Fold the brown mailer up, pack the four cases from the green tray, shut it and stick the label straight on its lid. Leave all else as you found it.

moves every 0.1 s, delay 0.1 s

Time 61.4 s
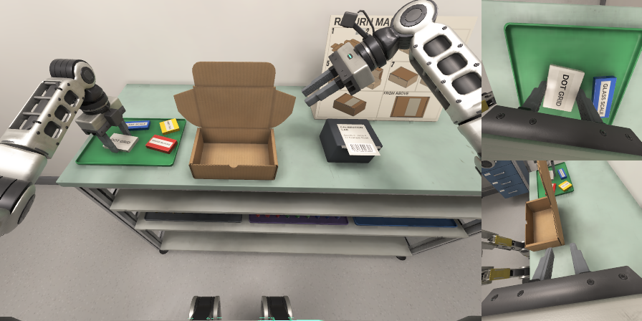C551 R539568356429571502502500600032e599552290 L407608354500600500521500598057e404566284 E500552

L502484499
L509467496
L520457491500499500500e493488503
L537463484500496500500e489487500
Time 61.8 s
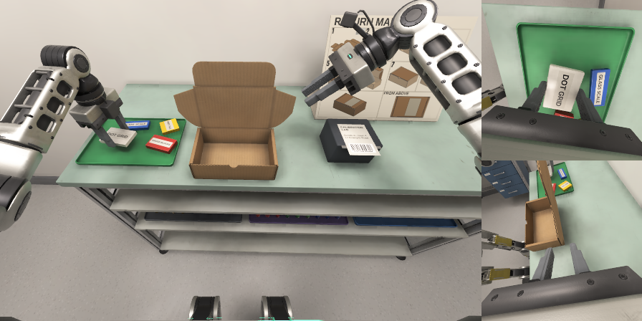C551 R540568356429571501502500600032e599552290 L410598353500600500521500598057e403564284 E500552

L550477477500494500500e489489498
L557485474499494499500e493489501
L559486474499494499500e497486506
L560487477499493499500e503483513
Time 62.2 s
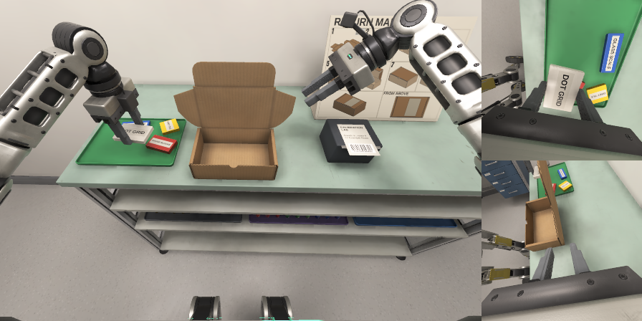C551 R539568356429571501502500600032e599552290 L432588344500600500513500599057e399560284 E500552

L562489482499493499500e510480519
L564493490499494499500e519476526
L565495496500495499500e526473529
L566496499500497499500e533471530
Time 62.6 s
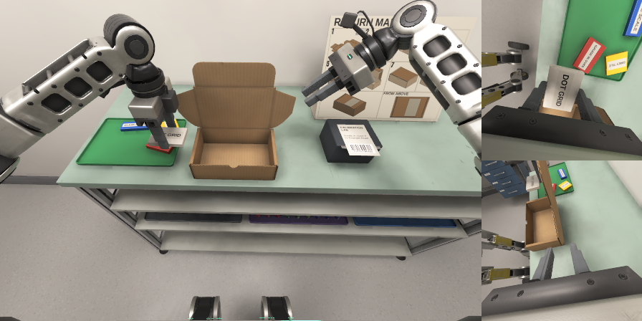C551 R539568356429571502502500600032e599552290 L458584337500600500504500600057e403551292 E500552

L566495500e540474528
L565496501e548484524
L564498501e553493519
L559510501
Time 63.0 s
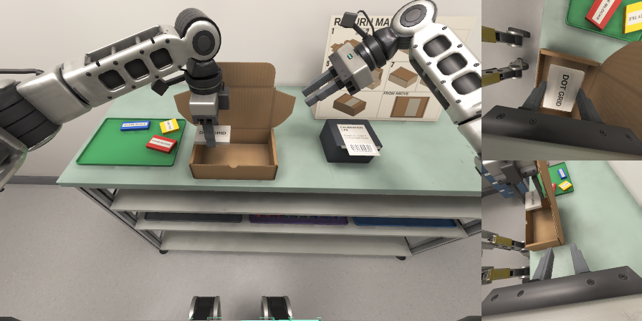C551 R539568356429571502502500600032e599552290 L486583337500600499502501600057e420541304 E500552

L551524501
L531543501
L512554500
L501547500
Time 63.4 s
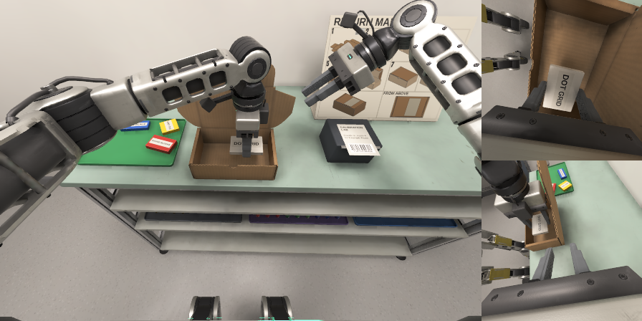C551 R539568356429571502502500600032e599552290 L504596338500600499502501600057e439545307 E500552

L499529500
L499515500
L500507500
L500503500
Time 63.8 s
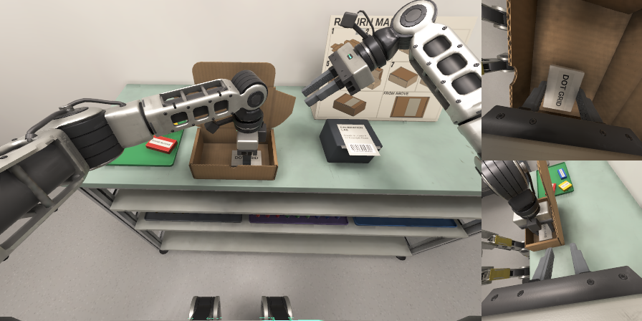C551 R539568356429571502502500600032e599552290 L504607338501600500502500600057e439552304 E500552

L500501500500500500510
hold
hold
hold
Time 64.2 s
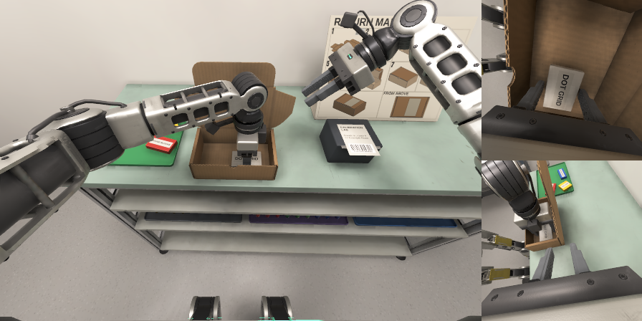C551 R539568356429571502502500600032e599552290 L504608338501600500502500600067e440552304 E500552

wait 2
L500487500
L499470500
L498451500e495475507
L491442500
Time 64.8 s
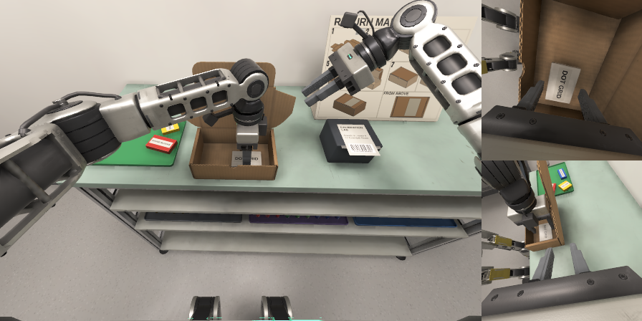C551 R539568356429571502502500600032e599552290 L503599338501600500502500600067e439550305 E500552

L469454500
L446476499499502501500
L432493499499506501500
L429501499500509500500
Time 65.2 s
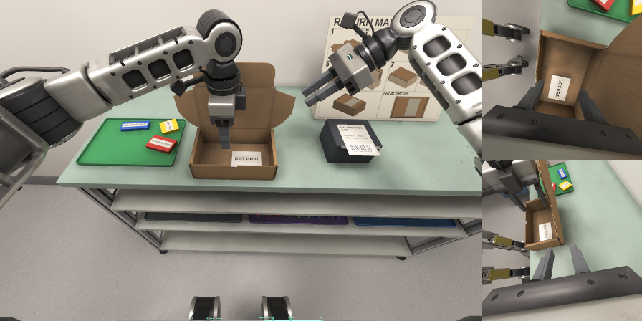C551 R540568356429571501502500600032e599552290 L488583338500600500505500600067e428542306 E500552

L429504499500510500500
L429506500499511500500
L432511508499511500500e458496473
L439518518500510501500
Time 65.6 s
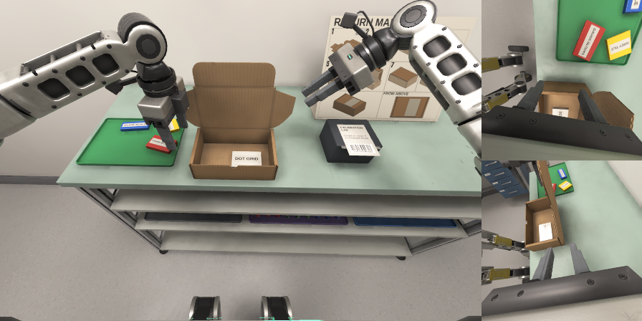C551 R540568356429571502502500600032e599552290 L457585338501600500520500598067e403542295 E500552

L454527534500510501500
L469534543500510500500
L484524530500507500500
L495509511
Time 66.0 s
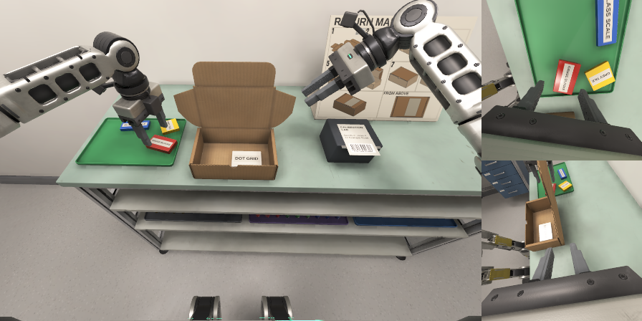C551 R539568356429571502502500600032e599552290 L439596352501600499534501594067e398543291 E500552

L501500501501500501500
hold
hold
L503510499500498500500
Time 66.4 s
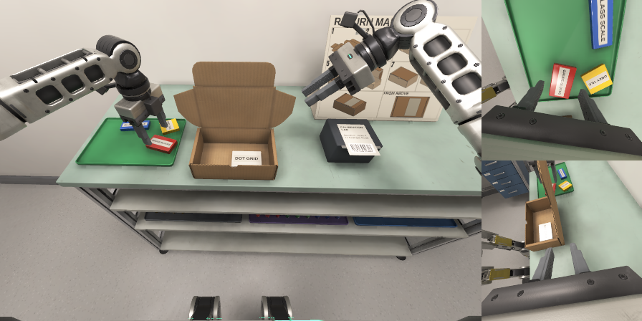C551 R540568356429571502502500600032e599552290 L439597353500600500535500594067e400543292 E500552

L505519497500497500500
L504521497
L501517499
L500513500
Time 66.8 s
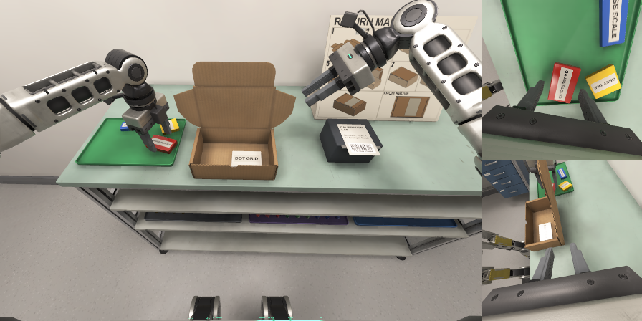C551 R540568356429571502502500600032e599552290 L440604352500600499532500595067e400546292 E500552

L500510500
L500506500
L500503500
hold
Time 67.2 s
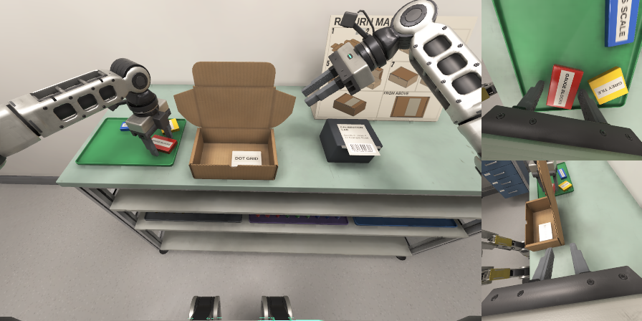C551 R539568356429571502502500600032e599552290 L440607352500600499532500595067e401548291 E500552

hold
L500500500500500500460
L500500500500500500460
L500500500500500500460
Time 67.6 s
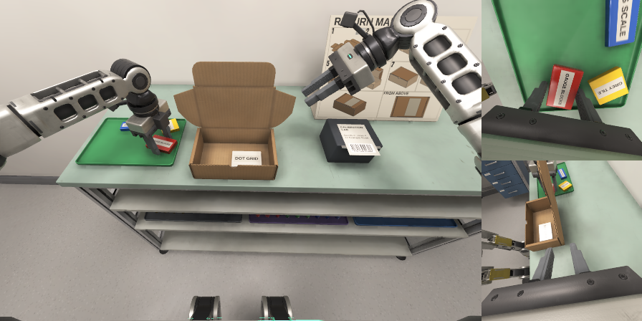C551 R539568356429571502502500600032e599552290 L440608352500600500532500595049e401548291 E500552

L500501500500500500490
L500501500500500500490
L500500500500500500490
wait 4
L500493500
L500483499
L503465493500498500500
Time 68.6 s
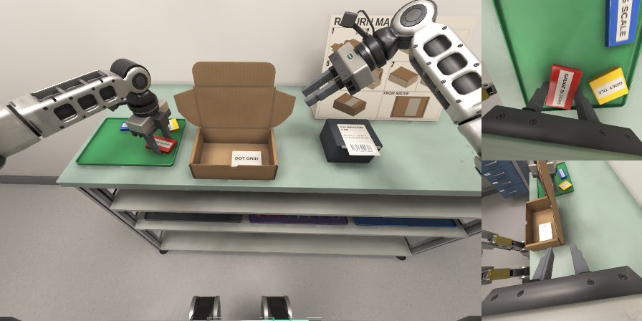C551 R540568356429571501502500600032e599552290 L440607352500600499532501595049e401548291 E500552

L507452483500495500500e489481497
L517454471500491500500e489483496
L529465463499488500500e494489498
L545479472499486500500
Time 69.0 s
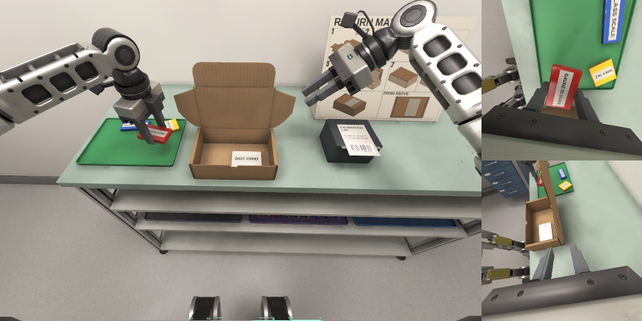C551 R540568356429571502502500600032e599552290 L444590345500600500525500597049e397542290 E500552

L558488487499486500500
L565494496499488500500
L565496500500492500500
L565496500501496500500
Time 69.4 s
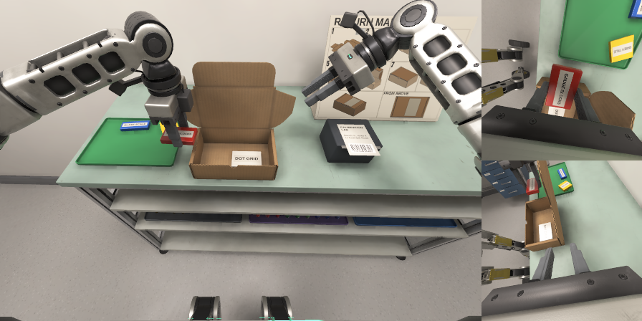C551 R539568356429571501502500600032e599552290 L466584337500600499506501600049e408541298 E500552

L564498500
L562504501
L556514501500500499500
L536534500
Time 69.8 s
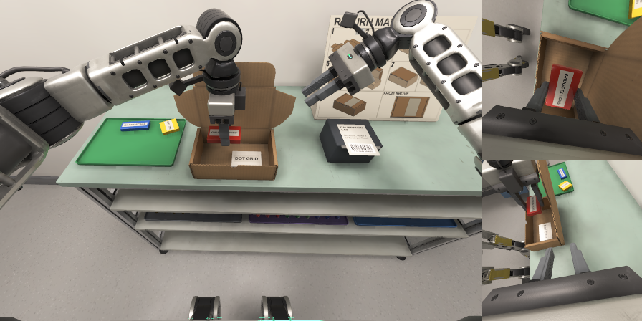C551 R539568356429571502502500600032e599552290 L494583338499600500502500600049e431542306 E500552

L516551500e512520496
L503545500
L500529500
L499515500
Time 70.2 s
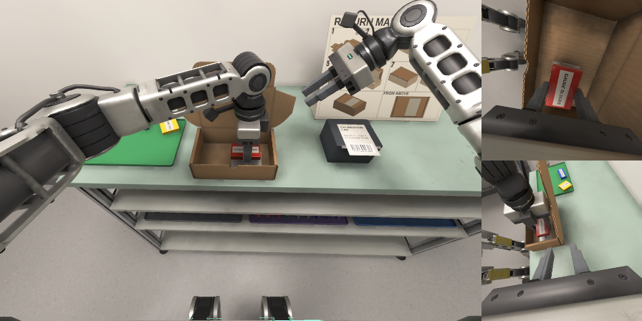C551 R540568356429571501502500600032e599552290 L504600338500600499502501600049e440548306 E500552

L499507500
L499502500
L500501500500500500510
hold
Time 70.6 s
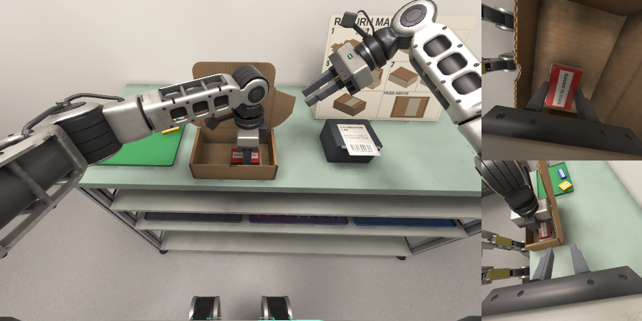C551 R540568356429571502502500600032e599552290 L504605338500600500502500600049e439550305 E500552

L500500500
hold
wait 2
L500487500
L499471500
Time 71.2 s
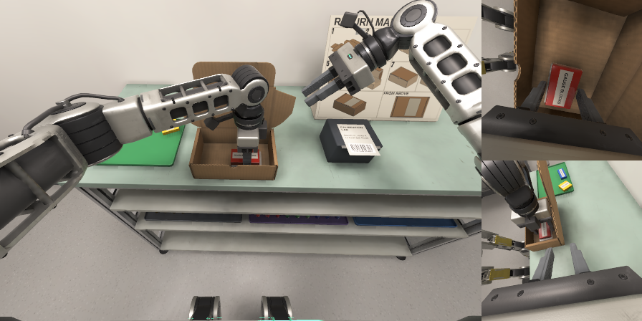C551 R539568356429571502502500600032e599552290 L504604338500600499502501600059e439550305 E500552

L496453500
L488446500
L467460500
L446483500
